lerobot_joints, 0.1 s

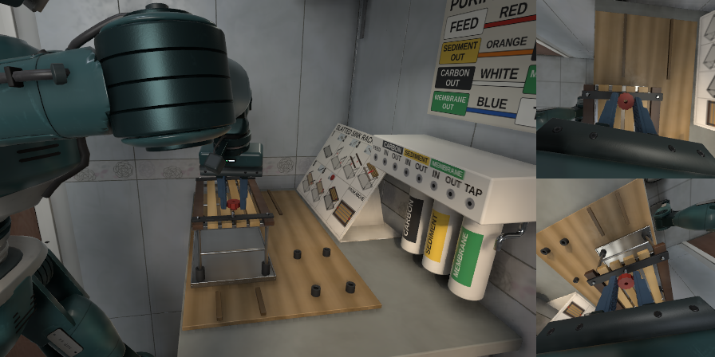R joints 99 13 -97 100 -82 70 1, 397 67 190, 2 24 -97, -100 9 0, 27. L joints 84 64 -80 124 78 -112 142, 377 322 197, 4 35 -94, 100 -9 0, 27. Torso joints 402. Base. Camera 398 -526 432, 11 95 -31, 99 -10 3
{"right_j1.pos": 98.9, "right_j2.pos": 13.0, "right_j3.pos": -96.9, "right_j4.pos": 100.2, "right_j5.pos": -82.5, "right_j6.pos": 69.7, "right_j7.pos": 1.2, "right_grip.pos": 24, "left_j1.pos": 83.7, "left_j2.pos": 64.1, "left_j3.pos": -79.8, "left_j4.pos": 124.3, "left_j5.pos": 77.7, "left_j6.pos": -111.5, "left_j7.pos": 141.7, "left_grip.pos": 24, "t1.pos": 402.3, "forward.pos": 0.0, "left.pos": 0.0, "turn_left.pos": 0.0}

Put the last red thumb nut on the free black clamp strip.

{"right_j1.pos": 98.4, "right_j2.pos": 13.0, "right_j3.pos": -97.3, "right_j4.pos": 100.2, "right_j5.pos": -83.0, "right_j6.pos": 69.3, "right_j7.pos": 1.2, "right_grip.pos": 0, "left_j1.pos": 83.7, "left_j2.pos": 64.1, "left_j3.pos": -79.8, "left_j4.pos": 124.3, "left_j5.pos": 77.7, "left_j6.pos": -111.5, "left_j7.pos": 141.7, "left_grip.pos": 0, "t1.pos": 402.3, "forward.pos": -0.2, "left.pos": 0.1, "turn_left.pos": 0.0}
